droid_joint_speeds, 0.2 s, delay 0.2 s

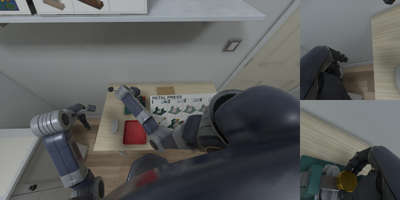R joints -36 28 23 69 -42 -76 60, 559 -128 125, -1 0 -100, 73 -68 0, 34, tips 16 23 124, 23 72 125, 5 72 125, -10 40 63, -21 39 57. L joints -7 14 -2 121 -5 -98 7, 442 157 281, 0 0 -100, -100 0 0, 72, tips 15 12 123, 16 -106 124, 6 -43 74, -10 -40 66, -21 -39 60. Torso joints 759. Base. Head -27 57. Camera 95 -31 788, 49 -25 -84, -46 -89 0

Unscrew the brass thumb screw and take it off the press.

[1.29, -0.20, -1.02, 0.15, 1.86, 0.29, -2.50, 0.81, 0.000, 0.000, 0.000, 0.000, 0.000, 0.000, 0.000, 0.000, 0.000, 0.000, 0.002, -0.008, -0.002, 0.000, -0.005, 0.00, 0.00, 0.00, 0.00, 0.00, 0.00, 0.00, 0.25, 0.000, 0.000, 0.000, 0.000, 0.000, 0.000, 0.000, 0.000, 0.000, 0.000, 0.000, 0.000, 0.000, 0.000, 0.000, 0.001, 0.000, 0.000, 0.00, 0.00, 0.00]
